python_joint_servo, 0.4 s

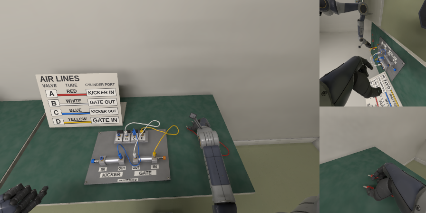R joints -25 5 26 91 -13 -46 66, 558 -204 48, 46 38 -80, 64 -77 0, 14, tips 15 26 124, 15 67 126, 6 44 74, -10 40 66, -21 39 59. L joints -24 -52 89 116 116 -94 -140, 229 370 222, 79 3 -62, -4 100 0, 41, tips 16 -8 124, 15 -85 125, 6 -44 74, -10 -40 66, -21 -39 60. Torso joints 686. Base. Camera 110 -3 696, 68 -3 -74, -5 -100 0
right.servo_j([-0.435, 0.082, 0.447, 1.591, -0.236, -0.800, 1.155])
right.gripper.move(0.014)
right.move_thumb(0.015, 0.026, 0.124)
right.move_index(0.015, 0.067, 0.126)
right.move_middle(0.006, 0.044, 0.074)
right.move_ring(-0.010, 0.040, 0.066)
right.move_little(-0.021, 0.039, 0.059)
left.servo_j([-0.418, -0.910, 1.560, 2.027, 2.016, -1.645, -2.437])
left.gripper.move(0.041)
left.move_thumb(0.016, -0.008, 0.124)
left.move_index(0.015, -0.085, 0.125)
left.move_middle(0.006, -0.044, 0.074)
left.move_ring(-0.010, -0.040, 0.066)
left.move_little(-0.021, -0.039, 0.060)
torso.move(0.686)
base.move(0.000, 0.000, 0.000)

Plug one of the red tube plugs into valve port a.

right.servo_j([-0.442, 0.076, 0.442, 1.575, -0.250, -0.782, 1.179])
right.move_index(0.015, 0.068, 0.126)
right.move_middle(0.006, 0.043, 0.074)
right.move_little(-0.021, 0.039, 0.060)
left.servo_j([-0.445, -0.925, 1.598, 1.993, 2.030, -1.652, -2.442])
left.move_thumb(0.015, -0.008, 0.124)
left.move_ring(-0.010, -0.040, 0.065)
